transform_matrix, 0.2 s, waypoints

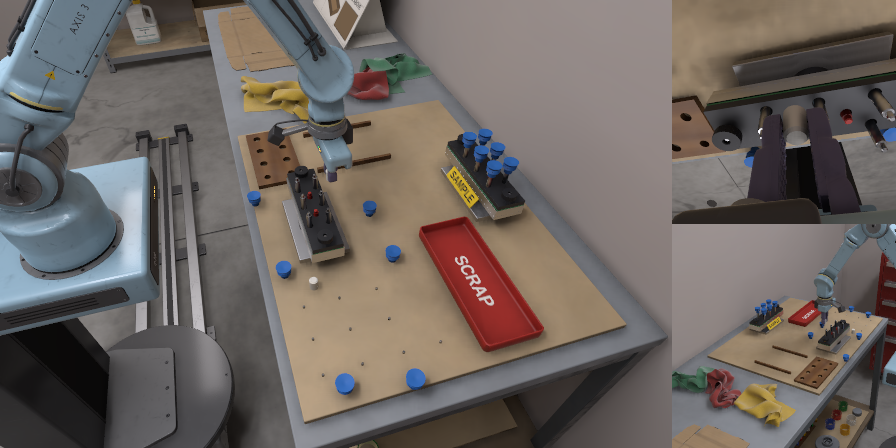R 527 23 136, 1 0 -100, 3 -100 0, 15. Base. Camera 368 -617 683, 18 66 -73, 96 -27 -2
matrix: 1.000 0.027 0.006 0.527 0.027 -1.000 -0.003 0.023 0.005 0.004 -1.000 0.136; gripper: 0.015
base: 0.000 0.000 0.000

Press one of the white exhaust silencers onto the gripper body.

matrix: 1.000 0.008 -0.002 0.498 0.008 -1.000 -0.005 0.028 -0.002 0.005 -1.000 0.140; gripper: 0.008
